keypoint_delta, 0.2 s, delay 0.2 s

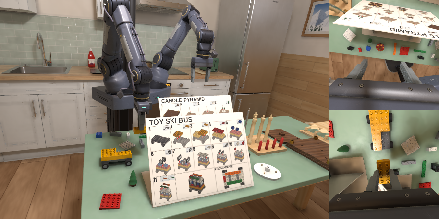R -82 369 785, 0 100 0, -30 0 95, 25. L 206 202 1066, 0 100 0, -92 0 -39, 81. Base. Camera 1298, 2 34 94, 100 -6 0

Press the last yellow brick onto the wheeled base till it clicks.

R436534494493501523508501476 L423523492499501501499501501 B500500500
